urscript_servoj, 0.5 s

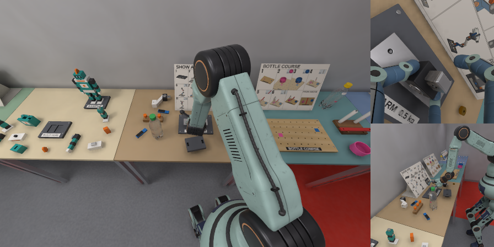R joints -5 45 120 31 -42 55, 543 -40 69, 68 -29 -67, -4 -93 36, 53, tips 0 -29 146, 37 21 147, -25 20 150. Torso joints 262. Base. Camera 42 188 780, 55 -18 -82, -30 -95 0
servoj([-0.0797, 0.7897, 2.0873, 0.5496, -0.7409, 0.9650])
rq_move(160)
set_thumb([0.000, -0.029, 0.146])
set_index([0.037, 0.021, 0.147])
set_middle([-0.025, 0.020, 0.150])
set_torso([0.262])
set_base([0.000, 0.000, 0.0000])

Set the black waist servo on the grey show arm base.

servoj([-0.0759, 0.8213, 2.0758, 0.5329, -0.7585, 0.9824])
rq_move(187)
set_thumb([0.000, -0.020, 0.143])
set_index([0.037, 0.022, 0.147])
set_middle([-0.016, 0.009, 0.146])
